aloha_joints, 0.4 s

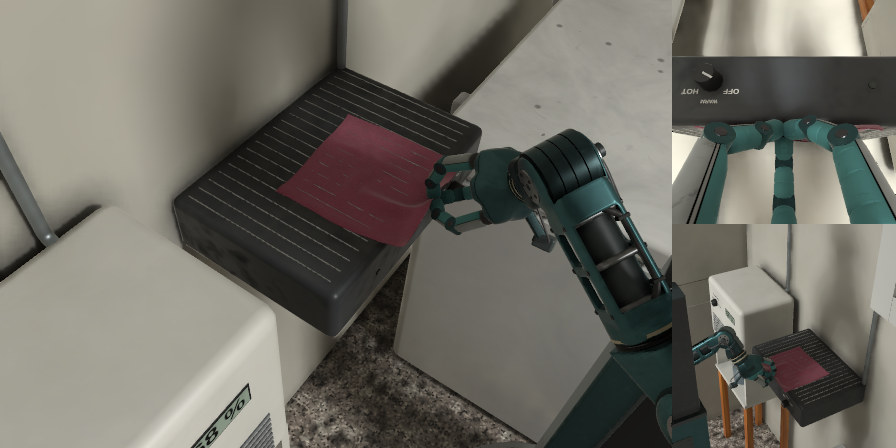R joints 111 0 122 -24 -88 -73, -79 -400 1013, 0 -72 -69, 87 -35 36, 0, tips 0 -8 147, 6 4 147, -7 4 147. Torso joints 798. Camera 467 -192 1618, -54 -37 -76, -58 81 2
[1.929, -0.001, 2.122, -0.423, -1.541, -1.270, 0.00, 0.000, -0.008, 0.147, 0.006, 0.004, 0.147, -0.007, 0.004, 0.147, 0.798]

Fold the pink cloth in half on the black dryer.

[1.921, 0.047, 2.120, -0.432, -1.623, -1.314, 0.15, 0.000, 0.012, 0.134, -0.020, -0.011, 0.125, 0.020, -0.012, 0.124, 0.798]
